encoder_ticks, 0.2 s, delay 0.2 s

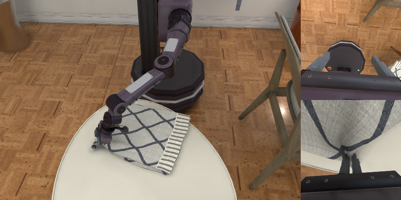R joints -44 80 -128 40 58 15 -70, -292 -759 372, -44 -7 -89, 31 -95 -8, 6. L joints 169 -2 -124 90 -49 79 -173, 372 -49 765, 0 0 -100, 0 -100 0, 110. Torso joints 215. Camera 86 -1522 1489, -10 69 -71, 99 11 -3
1542,2960,587,2505,2702,2214,1256,6,3966,2029,639,3070,1492,2943,85,110,215

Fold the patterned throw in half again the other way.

1607,3173,627,2835,2612,2253,1116,4,3966,2030,638,3070,1492,2943,84,110,215
